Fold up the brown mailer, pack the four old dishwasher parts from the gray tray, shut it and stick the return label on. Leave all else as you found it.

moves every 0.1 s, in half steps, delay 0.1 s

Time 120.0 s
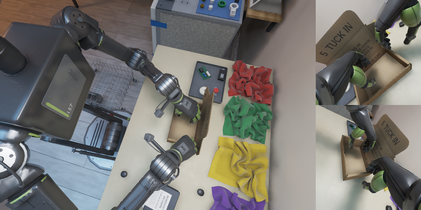C568 R519675274502599510582493556036t515522624i521573625m504573625r488573622l472574609e448638201 L528680306502600499410502543050t515486625i521420626m504420626r488420622l473418609e469666375

R483494451535568510500
R483492453537568510500
R491494451541564511500
R507496450547558511500
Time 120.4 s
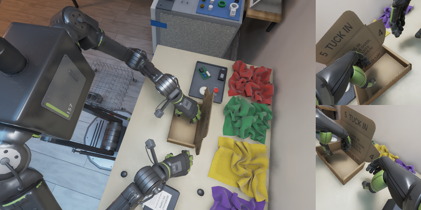C568 R516674264505593536599492506036t515522624i521573625m504573625r488573622l472574609e435642194 L528680306502600499410502543050t515486625i521420626m504420626r488420622l473418609e469666375

R541502455556540508500e468508492
R577506459564520500500
R601506463563508494500
R606504469555506494500
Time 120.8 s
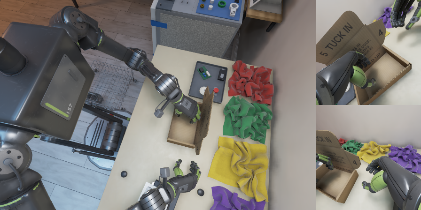C568 R528674255514570570598501481036t515522624i521573625m504573625r488573622l472574609e428644193 L528680306502600499410502543050t515486625i521420626m504420626r488420622l473418609e469665375

R593500482534504494500
R571498495514502495500
R540496503
hold
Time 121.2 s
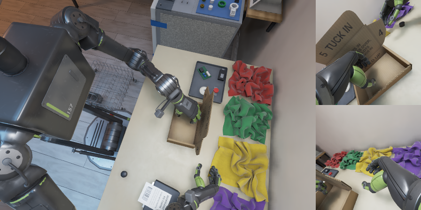C568 R547674252517553583598502479036t515522624i521573625m504573625r488573622l472574609e440649203 L528680306502600499410502543050t515486625i521420626m504420626r488420622l473418609e469665375

L498498502
hold
hold
R500498504
hold
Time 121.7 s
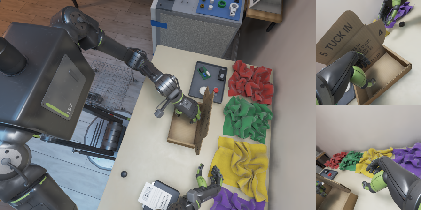C568 R547674252517553583598502479036t515522624i521573625m504573625r488573622l472574609e440649203 L528680306502600499410502543050t515486625i521420626m504420626r488420622l473418609e469665375

L500498504
hold
hold
hold
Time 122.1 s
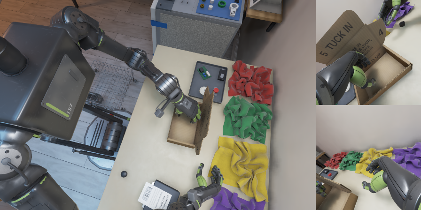C568 R547674252517553583598501479036t515522624i521573625m504573625r488573622l472574609e440649203 L528680306502600499410502543050t515486625i521420626m504420626r488420622l473418609e469665376

Rt500490500i500510500m500510500r500510500l501511500 L500512502500502500500
Rt500487500i500513500m500513500r500513500 L500528502
R501498512500502500500l501508500 L500546504
R504500524l500503500 L500556506
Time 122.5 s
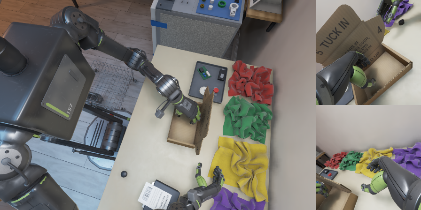C568 R548674252517553583598502478057t515512624i521583625m504583625r488584622l473585609e440649203 L528684307502600499410502544050t515486625i521420626m504420626r488420622l473418609e468666376

R508500537500502500500l500503500 L502560506498502500500
R509502545 L502558506
R509504551 L502542504
R505502546 L500524502
